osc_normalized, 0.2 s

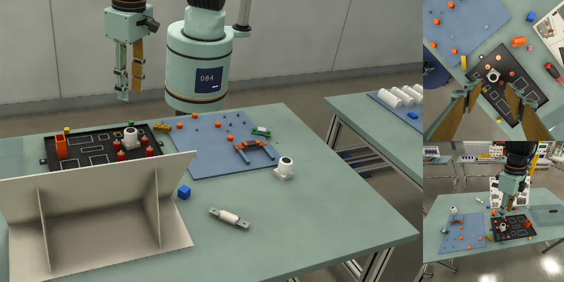R 550 -448 1015, 0 0 -100, 67 -75 0, 60. Base. Camera 1671 -719 1617, -74 37 -56, 38 92 10

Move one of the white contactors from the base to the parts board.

[0.003, -0.002, -0.114, 0.000, 0.000, 0.000, 0.32, 0.000, 0.000, 0.000]
